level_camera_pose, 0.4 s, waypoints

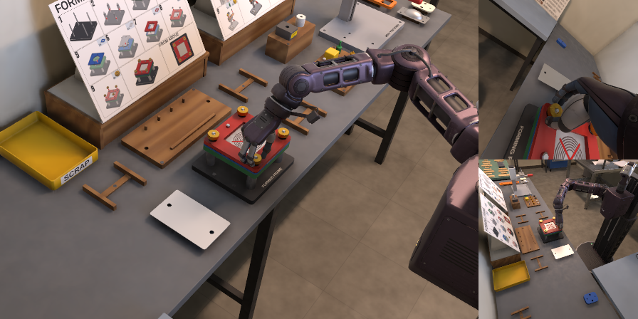R 152 965 1015, 0 100 0, -77 0 -63, 28, tips 14 19 104, 20 58 105, 6 62 105, -8 35 48, -18 35 43. Base. Camera 1080, 8 69 72, 99 -11 0
R538741504500600500423500437028t500500500i500500500m500500500r500500500l500500500 B500500500

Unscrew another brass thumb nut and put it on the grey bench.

R538740504500600500423500437039t499494500i500506500m500503500r500499505l501497504
